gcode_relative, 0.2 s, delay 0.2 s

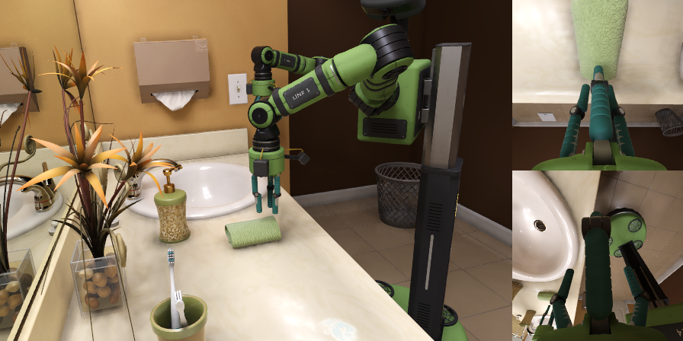R 496 43 984, 0 0 -100, 0 -100 0, 102. L 226 536 882, 0 0 -100, 96 -27 0, 31. Camera -198 1319 1272, 48 -82 -32, -87 -49 -4

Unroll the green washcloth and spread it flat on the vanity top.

T2 G91 G1 X6.8 Y4.4 Z-2.0 A0.0 B0.0 C0.6 S31.5
